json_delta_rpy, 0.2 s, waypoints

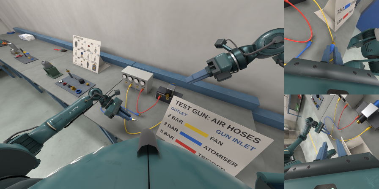R 416 -174 334, 11 72 -69, 53 -63 -57, 29. L 376 94 96, -22 -76 -61, -97 10 23, 12. Base. Head 3 47. Camera 109 4 572, 68 3 -73, 5 -100 0

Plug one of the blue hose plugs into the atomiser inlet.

{"right": {"position": {"x": 0.0, "y": 0.0, "z": -0.1}}, "left": {"position": {"x": 8.4, "y": -12.3, "z": 6.0}, "rotation": {"roll": 0.6, "pitch": 2.5, "yaw": 9.0}, "grip": 0.00}, "base": {"forward": -0.1, "left": 0.0, "turn_left": 0.0}, "head": {"pan": 0.1, "tilt": 0.0}}
